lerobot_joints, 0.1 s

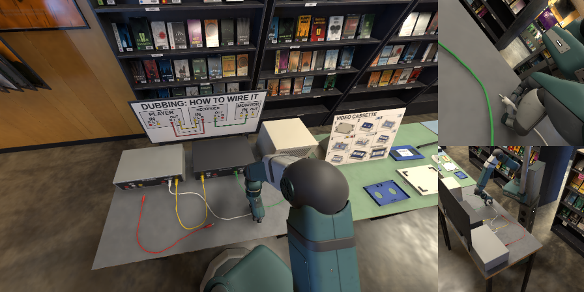R joints -64 44 109 64 170, 218 301 -3, -10 3 -99, -31 -95 1, 1, tips 18 34 106, 19 56 108, 6 44 68. Torso joints 665. Base. Head 57 51. Camera -19 237 750, 34 52 -78, 84 -54 0
{"j1.pos": -63.9, "j2.pos": 44.1, "j3.pos": 109.5, "j4.pos": 64.2, "j5.pos": 170.3, "grip.pos": 1, "thumb_x.pos": 17.5, "thumb_y.pos": 34.0, "thumb_z.pos": 106.2, "index_x.pos": 18.5, "index_y.pos": 56.0, "index_z.pos": 108.1, "middle_x.pos": 6.3, "middle_y.pos": 43.6, "middle_z.pos": 67.8, "t1.pos": 664.8, "forward.pos": 0.0, "left.pos": 0.0, "turn_left.pos": 0.0, "pan.pos": 57.2, "tilt.pos": 51.5}

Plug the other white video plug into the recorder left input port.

{"j1.pos": -63.9, "j2.pos": 44.2, "j3.pos": 109.4, "j4.pos": 64.2, "j5.pos": 170.3, "grip.pos": 0, "thumb_x.pos": 17.3, "thumb_y.pos": 37.0, "thumb_z.pos": 105.2, "index_x.pos": 19.5, "index_y.pos": 52.0, "index_z.pos": 105.1, "middle_x.pos": 6.3, "middle_y.pos": 43.6, "middle_z.pos": 64.8, "t1.pos": 664.7, "forward.pos": 0.0, "left.pos": 0.0, "turn_left.pos": 0.0, "pan.pos": 57.2, "tilt.pos": 51.5}
